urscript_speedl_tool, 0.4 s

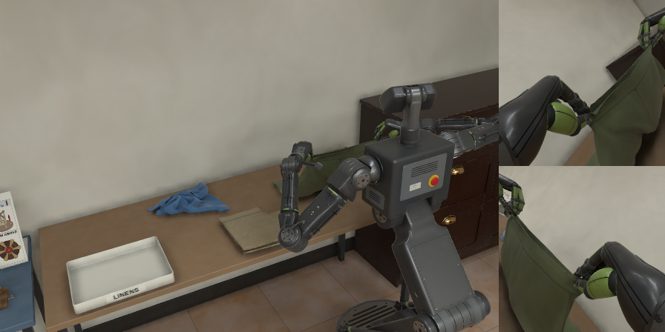R 532 898 1975, -67 70 24, -66 -72 23, 0, tips 15 39 125, 22 51 126, 3 48 125, -13 47 122, -28 50 110. L 204 898 1824, 26 69 67, -26 72 -64, 0, tips 18 -37 124, 21 -50 126, 7 -47 125, -13 -47 121, -28 -49 109. Base. Camera 1166, -3 45 89, 100 6 0

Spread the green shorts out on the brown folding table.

speedl(in_tool([0.087, -0.161, 0.034, 0.07, 0.05, -0.05]), a=5) # right
rq_move(255) # right
set_thumb([0.000, 0.000, 0.000]) # right
set_index([0.000, 0.000, 0.000]) # right
set_middle([0.000, 0.000, 0.000]) # right
set_ring([0.000, 0.000, 0.000]) # right
set_little([0.000, 0.000, 0.000]) # right
speedl(in_tool([0.087, 0.161, 0.031, -0.07, 0.04, 0.03]), a=5) # left
rq_move(255) # left
set_thumb([0.000, 0.000, 0.000]) # left
set_index([0.000, 0.000, 0.000]) # left
set_middle([0.000, 0.000, 0.000]) # left
set_ring([0.000, 0.000, 0.000]) # left
set_little([0.000, 0.000, 0.000]) # left
set_base([0.000, 0.000, 0.000])
